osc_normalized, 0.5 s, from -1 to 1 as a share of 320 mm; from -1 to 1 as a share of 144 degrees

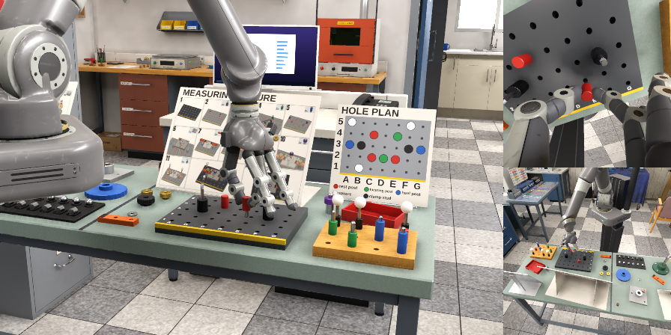R 502 104 62, 1 -4 -100, 33 -94 4, 12, tips 0 -19 175, 30 103 173, 0 16 177, -30 98 175. Base. Camera -22 -921 440, 45 86 -26, 89 -46 1

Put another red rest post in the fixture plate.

[-0.002, 0.002, -0.017, 0.000, 0.000, 0.000, 0.99, 0.000, 0.000, 0.000, 0.000, 0.000, 0.000, 0.000, 0.000, 0.000, 0.000, 0.000, 0.000, 0.000, 0.000, 0.000]
